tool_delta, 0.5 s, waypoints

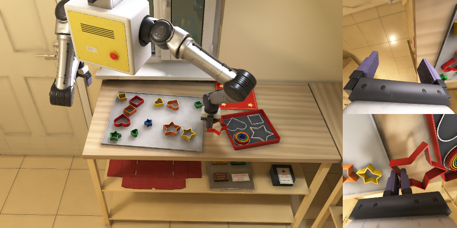R 201 1236 1220, 0 100 0, 99 0 -14, 9. L -513 1171 1507, 0 100 0, 92 0 -40, 94. Base. Camera 1319, 0 69 72, 100 0 0

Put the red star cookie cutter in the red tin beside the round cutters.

R533695500500500496498 L500500500 B500500500
